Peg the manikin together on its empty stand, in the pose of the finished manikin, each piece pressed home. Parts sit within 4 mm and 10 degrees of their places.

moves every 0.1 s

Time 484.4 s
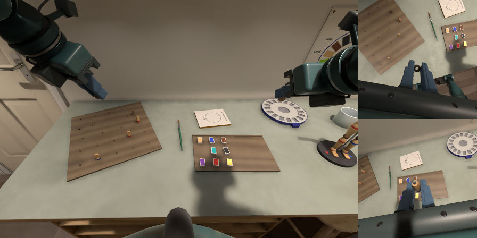C541 R558550331496571570600501505014e625535261 L451548329519591538590500456015e380538285 E500541

B498458497
B498458497
B498458497
B499458497
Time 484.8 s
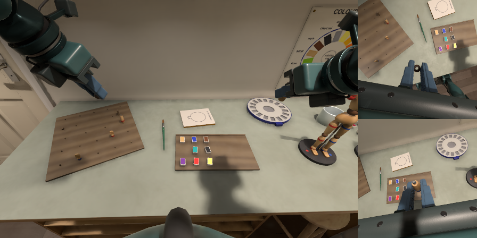C541 R558550331496571570600501505014e627535261 L451548329519591538590500456015e382538285 E500541

B499458497
B499458497
B498457497
B498458497
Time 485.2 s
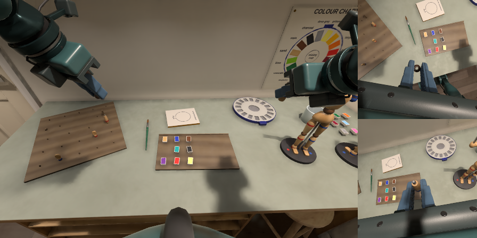C541 R558550331496571570600501505014e625535261 L451548329519591538590500456015e380538285 E500541

B499458497
B499459497
B499459498
B498459498
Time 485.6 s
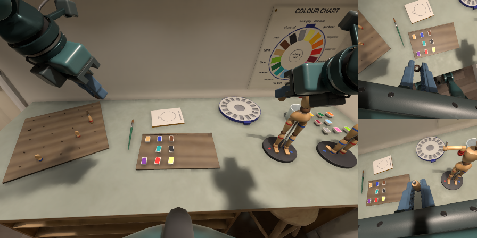C541 R558550331496571570600501505014e625535261 L451548329519591538590500456015e380538285 E500541

B499460497
B499461497
B499462497
B498462497
